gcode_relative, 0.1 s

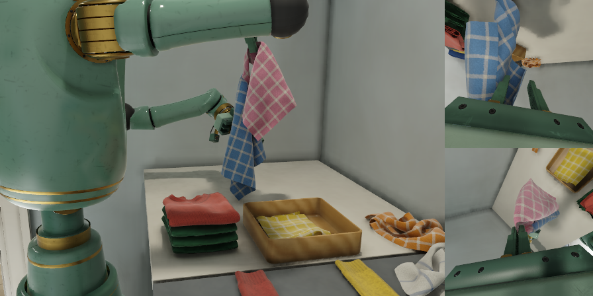R 466 -162 1231, 47 8 -88, -79 -41 -46, 2. L 506 -125 968, 6 -89 -45, 100 7 0, 38. Base. Camera -233 -977 1222, 58 78 -24, 81 -59 1

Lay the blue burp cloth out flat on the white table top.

T1 G91 G1 X0.0 Y0.0 Z0.0 A0.0 B0.0 C0.0 S0.0
T2 G91 G1 X0.9 Y-1.9 Z-1.0
